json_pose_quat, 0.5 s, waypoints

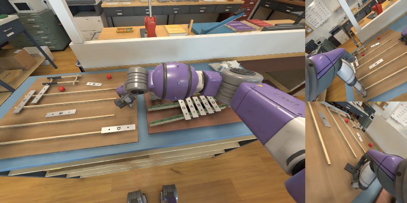R 494 74 6, -1 0 -100, 81 59 0, 10, tips 18 29 107, 18 64 108, 7 43 74, -10 40 66. L 352 444 262, 0 0 -100, -100 0 0, 96, tips 15 12 123, 21 -106 124, 4 -106 125, -13 -107 122. Base. Head -8 52. Camera 171 -11 411, 61 -9 -79, -14 -99 0
{"right": {"position": [0.494, 0.074, 0.006], "rotation": [0.003, -0.454, -0.891, 0.001], "gripper": 0.010, "thumb": [0.018, 0.029, 0.107], "index": [0.018, 0.064, 0.108], "middle": [0.007, 0.043, 0.074], "ring": [-0.010, 0.040, 0.066]}, "left": {"position": [0.352, 0.444, 0.262], "rotation": [0.000, 0.707, -0.707, 0.000], "gripper": 0.096, "thumb": [0.015, 0.012, 0.123], "index": [0.021, -0.106, 0.124], "middle": [0.004, -0.106, 0.125], "ring": [-0.013, -0.107, 0.122]}, "base": [0.000, 0.000, 0.000], "head": [-0.141, 0.907]}

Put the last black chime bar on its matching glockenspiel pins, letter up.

{"right": {"gripper": 0.000, "thumb": [0.018, 0.032, 0.105], "index": [0.019, 0.059, 0.106], "middle": [0.007, 0.043, 0.069], "ring": [-0.010, 0.040, 0.061]}, "left": {"position": [0.353, 0.444, 0.262]}}
